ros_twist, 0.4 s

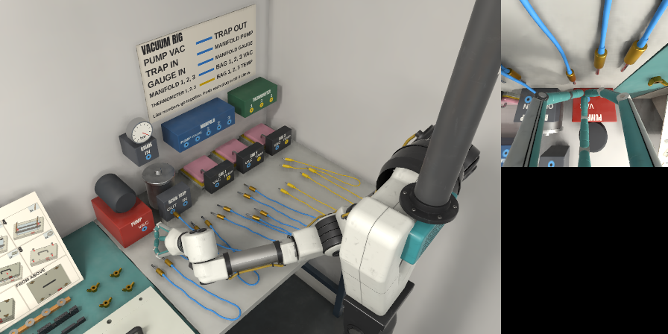R 680 76 41, 80 -5 -60, 36 84 40, 3, tips 0 -9 199, 6 3 199, -6 3 198. Base. Camera -149 555 1101, 51 -57 -64, -74 -67 0

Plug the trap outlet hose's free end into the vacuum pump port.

twist: {linear: {x: -0.058, y: -0.034, z: -0.010}, angular: {x: 0.01, y: 0.23, z: 0.04}}
gripper: {position: 0.025}
thumb: {thumb_x: 0.000, thumb_y: -0.012, thumb_z: 0.000}
index: {index_x: 0.013, index_y: 0.008, index_z: 0.001}
middle: {middle_x: -0.012, middle_y: 0.007, middle_z: 0.001}
cmd_vel: {linear: {x: 0.000, y: 0.000}, angular: {z: 0.000}}
